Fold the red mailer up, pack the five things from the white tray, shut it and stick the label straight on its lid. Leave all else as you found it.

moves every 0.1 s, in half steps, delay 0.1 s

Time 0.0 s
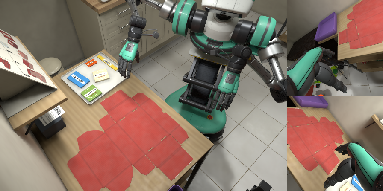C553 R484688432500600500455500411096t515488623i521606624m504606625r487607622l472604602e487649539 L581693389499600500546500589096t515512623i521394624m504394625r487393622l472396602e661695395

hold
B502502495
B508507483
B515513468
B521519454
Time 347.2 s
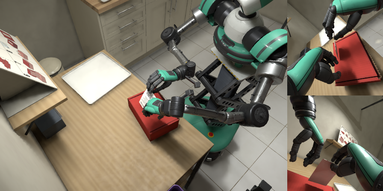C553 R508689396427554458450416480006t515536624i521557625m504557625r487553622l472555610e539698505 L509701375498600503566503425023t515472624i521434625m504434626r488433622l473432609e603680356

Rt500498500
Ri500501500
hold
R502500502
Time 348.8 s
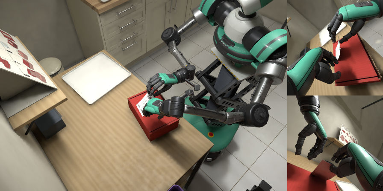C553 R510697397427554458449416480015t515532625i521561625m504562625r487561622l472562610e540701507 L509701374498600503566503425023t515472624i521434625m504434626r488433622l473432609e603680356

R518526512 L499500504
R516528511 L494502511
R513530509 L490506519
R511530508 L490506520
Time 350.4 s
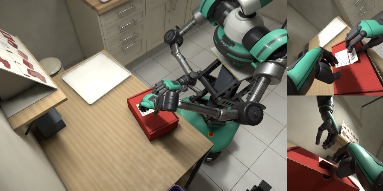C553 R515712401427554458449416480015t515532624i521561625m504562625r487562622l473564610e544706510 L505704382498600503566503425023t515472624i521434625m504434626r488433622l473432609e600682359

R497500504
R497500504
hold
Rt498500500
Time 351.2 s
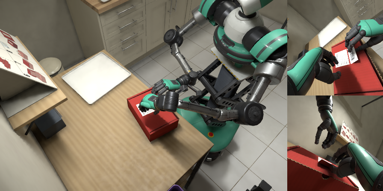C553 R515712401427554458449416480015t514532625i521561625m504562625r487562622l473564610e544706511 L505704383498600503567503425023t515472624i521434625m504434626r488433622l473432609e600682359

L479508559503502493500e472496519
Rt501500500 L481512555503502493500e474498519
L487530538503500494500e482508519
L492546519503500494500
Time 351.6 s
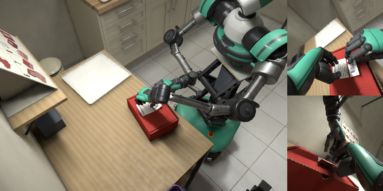C553 R515712401427554458449416480014t515532625i521561625m504562625r487562622l473564610e544706511 L501707395503600505566502425023t515472624i521434625m504434626r488433622l473432609e594682363

L499542508
L500530502
L500520500
L500516500
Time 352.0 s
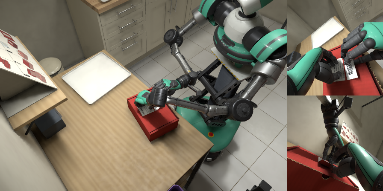C553 R515712401427554458449416480015t515532625i521561625m504562625r487562622l473564610e544706511 L501715397505600506566501425023t515472624i521434625m504434625r488433622l473432609e593685365

L502510500
hold
hold
R500500500505498493500
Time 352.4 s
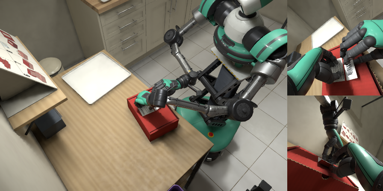C553 R515712401427554458449416480015t515532625i521561625m504562625r487562622l473564610e544706511 L501716397504600506566502425023t515472624i521434625m504435625r488433622l473432609e594685365

R500498500509498483500 L502508498500500498500t501500500
R500498500510498481500
R502498500510496481500
R500498502510496480500e489490502 Lm500498501
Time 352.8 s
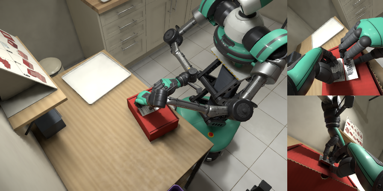C553 R515712401436566461440425473015t515532625i521561625m504562625r487562622l473564610e544705512 L501716397504600507566502425023t515472624i521434625m504435625r488433622l473432609e594685365

R500498500510498481500
R500498500506498489500 Lm500498502
hold
hold
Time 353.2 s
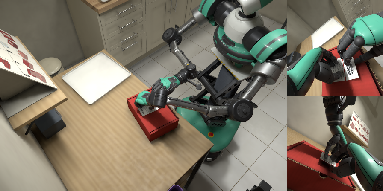C553 R516712402442573463434432468015t515532625i521561625m504562625r487562622l473564610e542704512 L501716397504600507566502425023t515472624i521434625m504435625r488433622l473432609e594685365

Lm500497502
hold
hold
R498502498
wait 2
Lm500496503
hold
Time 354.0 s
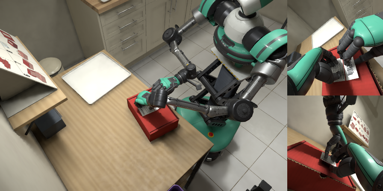C553 R516712402442573463434432468015t515532625i521561625m504562625r487562622l473564610e542704511 L501715397504600507566502425023t515472624i521434625m504435625r488433622l473432609e594685365

R498500500
R500500500503500496500
R504498503506500489500
R507496503507500485500 Lm500495502
R509494506509500483500
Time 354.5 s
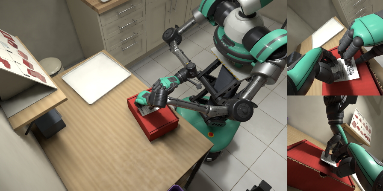C553 R516712402446577465431436466015t515532625i521561625m504562625r487562622l473564610e542704511 L501715397504600507566502425023t515472624i521434625m504435625r488433622l473432609e594685365

R507496503507498487500
hold
hold
R490466529t500498500i500503500m500502500r500503500l500503500e486484522 L500494498m500495502
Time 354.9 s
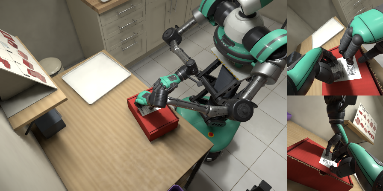C553 R518712403452582467427443464015t515532625i521561625m504562625r487562622l473564610e542703511 L501715397504600507566502425023t515472624i521434625m504434625r488433622l473432609e594685365

R483434560502500500500t500492500i500508500m500508500r500508500l500508500e477472548 L496478497
R471434580504496499500t500487500i500513500m500513500r500512500l500510500e476468575 L476476489
R460448590507490497500t500483500i500516500m500514500r500516500l500513500e480464594 L457484480m500503499
R450460592507488495500t500482499i500517500m500515500r501513500l500518500e488460606 L467502483m500504498
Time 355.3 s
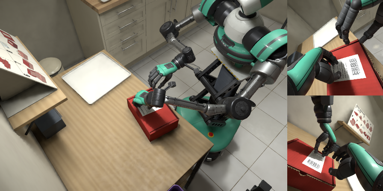C553 R512699419454583468428444459040t515519625i521575625m504574625r487575622l473575610e537697526 L496712394506600507566501425025t515472624i521434625m504430627r488433622l473432609e588681368

R446466592507490495500t500486500i500514500m500514500r500513500e498454607 L487514493
R446468592507490497500t500492500i500508500r500509500e506448607 L498520498
R447468588507490497500l500503499e515444601 L502520498
R456474571505492497500e518452579 L502514500
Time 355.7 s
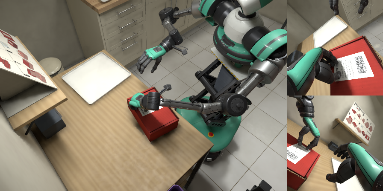C553 R502694436458585469429448452067t515506625i521588625m504588625r487587622l473589609e537689544 L494715393506600507566501425023t515472624i521434625m504434625r488433622l473432609e587681369

R470480549504494499500 L502506498
R483492523 L502492498
R493498507 L506478501
L532478516
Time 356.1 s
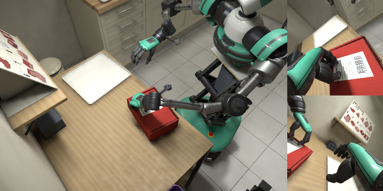C553 R496690445460587470431450448068t515506625i521588625m504588625r487588622l473589609e541681556 L494714393505600506566501425023t515472624i521434625m504434625r488433622l473432609e588681369

L563490532
L578498539
L572500538
L544508525
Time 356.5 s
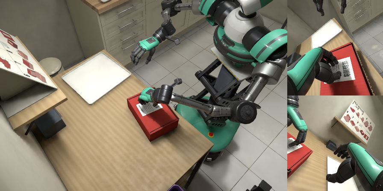C553 R496690445460587470431450448068t515506625i521588625m504588625r487588622l473589609e541681556 L507712400505600506566501425023t515472624i521434625m504434625r488433622l473432609e597686363

L515518509
L500524500
L498524500
L500512500
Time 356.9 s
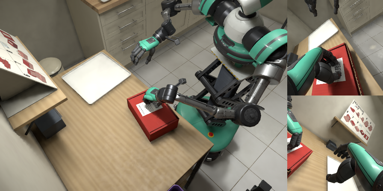C553 R496691445460587470431450448068t515506625i521588625m504588625r487588622l473589609e541681556 L511716402505600507566502425023t515473624i521434625m504435624r488433622l473432609e601689362

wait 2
Lm500499501
hold
Lt499500500m500499502
Lt499504500i500496500m500495502r500497500l500496500
L502496498t499511500i500491500m500488502r500491500l500491500
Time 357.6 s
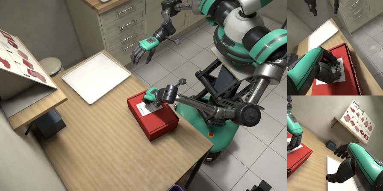C553 R496690445460587470431450448068t515506625i521588625m504588625r487588622l473589609e541681556 L511716402504600507566502425024t515473624i521433625m504435625r488433622l473431609e602689362

L505480495t500518500i500486500m500483501r500489500l500489500
L516454483502494502500t500518500i500484500m500477500r500488500l500484500e516480479
L531436463501488506500t501516500i500483500m500482499r500485500l500486499
L549436444500484508500t500514500i500484500m500486499r500484500l500488498
